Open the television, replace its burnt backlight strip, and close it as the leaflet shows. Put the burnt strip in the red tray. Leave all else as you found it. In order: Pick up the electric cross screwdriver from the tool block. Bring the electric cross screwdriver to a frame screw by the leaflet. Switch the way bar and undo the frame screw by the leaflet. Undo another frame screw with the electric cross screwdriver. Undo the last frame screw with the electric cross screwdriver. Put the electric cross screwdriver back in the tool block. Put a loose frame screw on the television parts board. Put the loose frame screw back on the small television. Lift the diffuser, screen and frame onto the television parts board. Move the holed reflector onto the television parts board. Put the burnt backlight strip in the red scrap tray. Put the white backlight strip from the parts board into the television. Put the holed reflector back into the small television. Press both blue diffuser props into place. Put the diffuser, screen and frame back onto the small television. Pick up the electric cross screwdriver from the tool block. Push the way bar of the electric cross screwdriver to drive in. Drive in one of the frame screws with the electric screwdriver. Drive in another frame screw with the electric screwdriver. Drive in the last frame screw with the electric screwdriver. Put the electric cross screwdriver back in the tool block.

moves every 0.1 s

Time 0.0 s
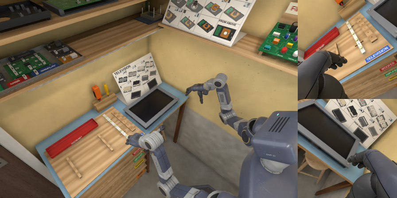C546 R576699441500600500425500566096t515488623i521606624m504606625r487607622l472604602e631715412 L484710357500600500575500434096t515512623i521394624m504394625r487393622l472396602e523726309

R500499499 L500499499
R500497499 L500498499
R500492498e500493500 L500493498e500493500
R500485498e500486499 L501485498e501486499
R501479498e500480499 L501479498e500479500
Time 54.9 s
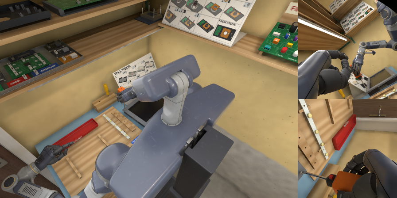C546 R454703445451569554430507429036t514520624i521571625m503571625r488570621l472569609e560700420 L394694342557554562463584461000t533422595i528391622m505460564r490463559l478462555e422692276

hold
hold
hold
hold
R501507501
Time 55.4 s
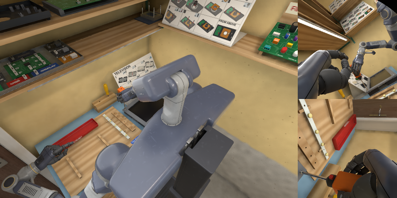C546 R454703445452569554430507429036t513520624i520571625m503571625r488570621l472569609e560700420 L394694342557554562463584461000t533422595i528391622m505460564r490463559l478462555e422692276

hold
hold
hold
hold
hold
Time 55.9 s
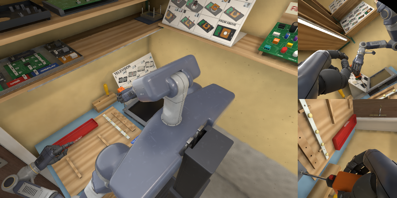C546 R454703445452569554430507429036t513520624i520571625m503571625r488570621l472569609e560700420 L394694342557554562463584461000t533422595i528391622m505460564r490463559l478462555e422692276

hold
hold
hold
hold
hold
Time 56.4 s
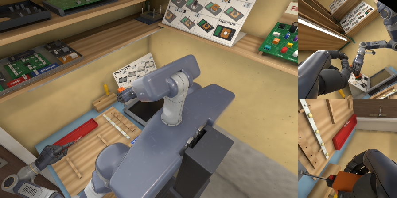C546 R454703445452569554430507429036t513520624i520571625m503571625r488570621l472569609e560700420 L394694342557554562463584461000t533422595i528391622m505460564r490463559l478462555e422692276

hold
hold
hold
hold
hold
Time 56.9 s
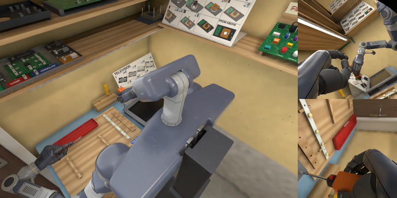C546 R454703445452569554430507429036t514520624i520571625m503571625r488570621l472569609e560700420 L394694342557554562463584461000t533422595i528391622m505460564r490463559l478462555e422692276

Rt504539486
hold
hold
hold
hold
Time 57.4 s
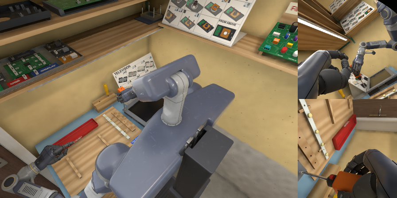C546 R454703445451569554430507429036t513520624i520571625m503571625r488570621l472569609e560700420 L393694342557554562463584461000t533422595i528391622m505460564r490463559l478462555e422692276

hold
hold
hold
hold
hold
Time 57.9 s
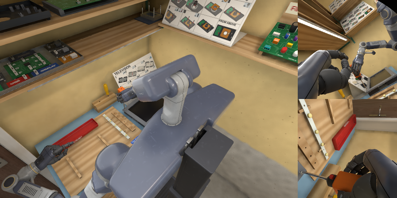C546 R454703445451569554430506429036t513520624i520571625m503571625r488570621l472569609e560700420 L393694342557554562463584461000t533422595i528391622m505460564r490463559l478462555e422692276

hold
hold
hold
hold
hold
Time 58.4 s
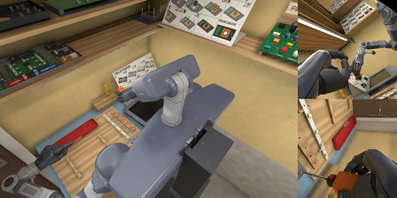C546 R454703445451569554430507429036t513520624i520571625m503571625r488570621l472569609e560700420 L393694342557554562463584461000t533422595i528391622m505460564r490463559l478462555e422692276

hold
hold
Ri501480494r500495499l499497500
hold
hold
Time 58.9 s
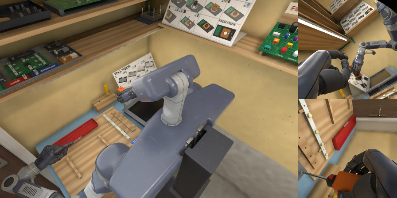C546 R454703445451569554430507429036t513520624i521571625m503571625r487570621l472569609e560700420 L393694342557554562463584461000t533422595i528391622m505460564r490463559l478462555e422692276

hold
hold
hold
hold
hold
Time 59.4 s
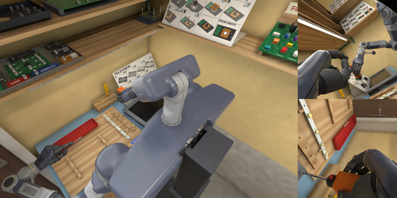C546 R454703445452569554430507429036t513520624i521571625m503571625r487570621l471569609e560700420 L394694342557554562463584461000t533422595i528391622m505460564r490463559l478462555e422692276

hold
hold
hold
hold
hold
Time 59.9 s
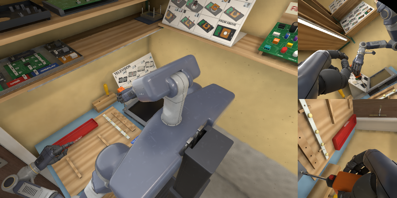C546 R454703445452569554430507429036t513520624i521571625m503571625r487570621l471569609e560700420 L394694342557554562463584461000t533422595i528391622m505460564r490463559l478462555e422692276

hold
hold
hold
hold
hold
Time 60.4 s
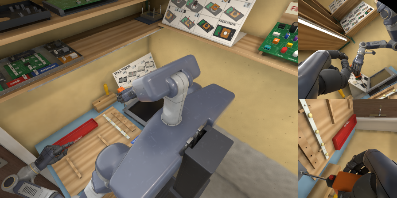C546 R454703445452569554430507429036t513520624i521571625m503571625r487570621l471569609e560700420 L394694342557554562463584461000t533422595i528391622m505460564r490463559l478462555e422692276

hold
hold
Rl501498500
hold
hold
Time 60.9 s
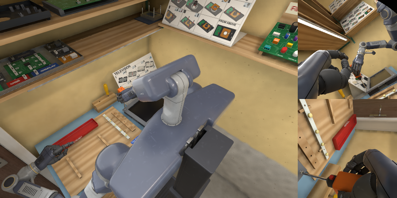C546 R454703445452569554430507429036t513520624i521571625m503571625r487570621l472569609e560700420 L394694342557554562463584461000t533422595i528391622m505460564r490463559l478462555e422692276

hold
hold
hold
hold
R499501498
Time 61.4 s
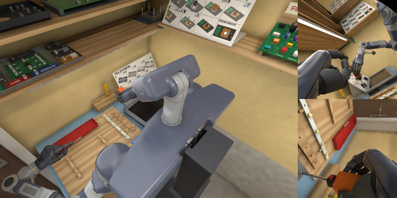C546 R454703445451569554430507429036t513520624i521571625m503571625r487570621l472569609e560700420 L394694342557554562463584461000t533422595i528391622m505460564r490463559l478462555e422692276

R497497496
R496496496
R497496496
R497496495
R497497494
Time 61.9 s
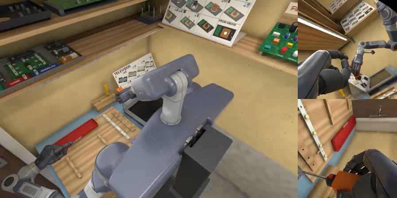C546 R451702443452570553430507429036t515520624i521571625m504571625r487570621l472568609e558699422 L393694343557554561463584460000t533422595i528391622m505460564r490463559l478462555e422692276

R495497492t501538486
R495496490
R506493488500496500500 L501500500
R521491486500490500500
R537491481500481501500
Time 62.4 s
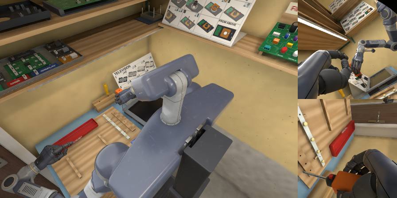C546 R453700438449570550435507424036t515520624i521571625m504571625r487570621l472568609e559699421 L393694342557554561463584460000t533422595i528391622m505460564r490463559l478462555e422692276

R548493477499472500500
R552495475499466500500
R552497476499463500500
R551498477499463500500e519491501
R549498478499465499500e517488505
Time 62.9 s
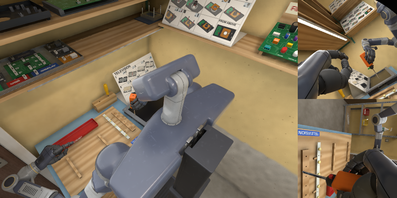C546 R479698423429570511491506401036t515520624i522571625m504571625r487570621l472568609e572698417 L394694342557554561463584460000t533422595i528391622m505460564r490463559l478462555e422692276

R543500479499472499500e520486504
R536503482499480499500e525484502
R527505485500489500500e525486498
R518506489e521490494
R509504494t500538486l501498499e511494497
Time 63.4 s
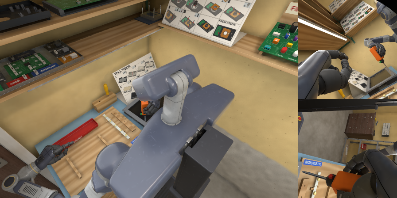C546 R495700414430570489522506403036t515520624i522571625m504571625r487570621l472568609e584691415 L394694342557554561463584460000t533422595i528391622m505460564r490463559l478462555e422692276

R504501498499500499500e503497500
R501499499e499498502
hold
hold
hold
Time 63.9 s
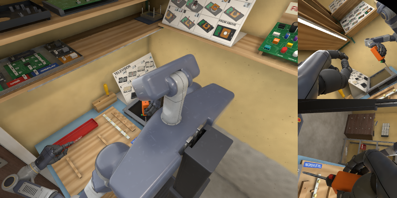C546 R496700413430571488522505403036t514520624i522571625m504571625r487570621l473569609e585690415 L393694343557554561463584460000t533422595i528391622m505460564r490463559l478462555e422692276

R505502501e504497500
R507504503e508495499
R507504503e508494499
R505503502e506493501
R502503500e503496501
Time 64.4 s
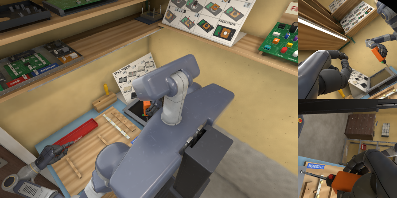C546 R498702415430571488522505403036t514520624i522571625m504571625r487570621l473569609e588688415 L394694342557554561463584460000t533422595i528391622m505460564r490463559l478462555e422692276

R499503497
R498502497
R498501497
R499501498
hold
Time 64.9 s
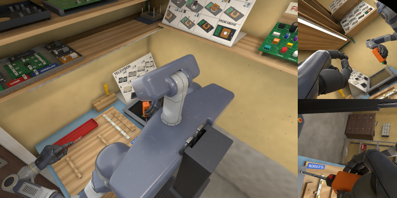C546 R497704414430571488522505403036t514520624i522571625m504571625r487570621l473569609e588689415 L393694342557554561463584460000t533422595i528391622m505460564r490463559l478462555e422692276

hold
hold
R501501499t499538487m501489497r501495499l499498500
R501505499
R501508500
hold
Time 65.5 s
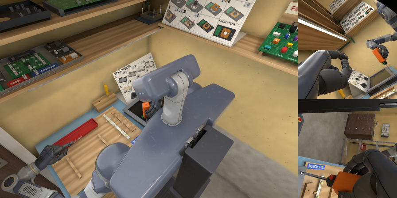C546 R497705413430570488522505403036t511519624i521570624m504570625r488570621l471569609e588689414 L394694342557554562463584461000t533422595i528391622m505460564r490463559l478462555e422692276

R501506501t503539487m501490497l501497500
R500504502
hold
R500505501
hold
